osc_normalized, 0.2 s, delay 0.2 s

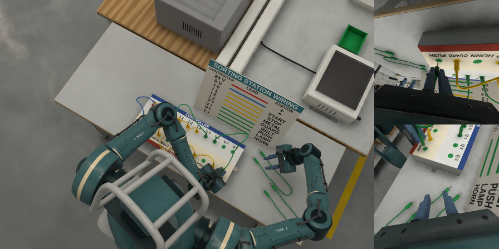R 448 -282 94, -32 48 -81, 83 56 0, 31. L 321 -127 91, 60 -24 -76, 38 93 0, 10. Base. Camera 57 -96 1511, 25 13 -96, 49 -87 1

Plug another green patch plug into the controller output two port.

[0.009, 0.027, -0.026, 0.065, 0.026, -0.206, 0.44, 0.000, 0.000, 0.000, 0.000, 0.000, 0.000, 1.00, 0.000, 0.000, 0.000]
